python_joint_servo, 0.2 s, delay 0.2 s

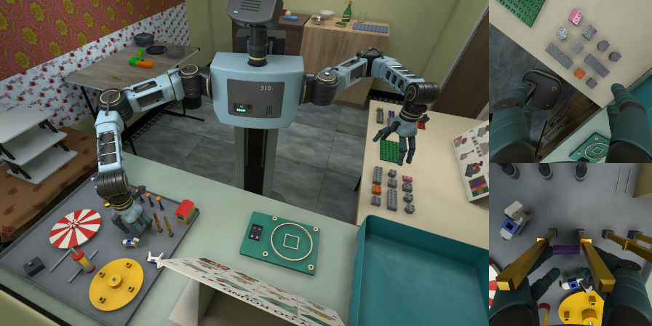R joints 80 61 -94 87 86 -77 -50, 502 -356 823, 0 0 -100, 24 97 0, 46, tips 19 -30 131, 19 32 131, -19 23 130, -19 -24 130. L joints 85 142 -77 131 -80 94 13, 169 505 977, 0 -1 -100, 92 39 0, 112, tips 19 66 131, 19 -66 131, -19 -66 131, -19 66 131. Torso joints 655. Base. Camera 932 52 1575, -72 -8 -69, -11 99 1
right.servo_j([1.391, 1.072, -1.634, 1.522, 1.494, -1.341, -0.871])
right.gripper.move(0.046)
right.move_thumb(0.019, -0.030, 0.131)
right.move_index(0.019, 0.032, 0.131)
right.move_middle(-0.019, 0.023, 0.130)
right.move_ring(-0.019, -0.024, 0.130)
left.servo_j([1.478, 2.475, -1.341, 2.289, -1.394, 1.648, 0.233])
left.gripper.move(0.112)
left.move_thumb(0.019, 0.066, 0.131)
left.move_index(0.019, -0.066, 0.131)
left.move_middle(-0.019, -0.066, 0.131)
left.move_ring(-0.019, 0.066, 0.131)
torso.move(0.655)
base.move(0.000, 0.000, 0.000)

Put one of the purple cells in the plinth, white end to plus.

right.servo_j([1.504, 1.104, -1.557, 1.575, 1.541, -1.520, -0.861])
right.gripper.move(0.030)
right.move_thumb(0.019, -0.017, 0.128)
right.move_index(0.019, 0.011, 0.126)
right.move_middle(-0.019, 0.012, 0.127)
right.move_ring(-0.019, -0.012, 0.127)
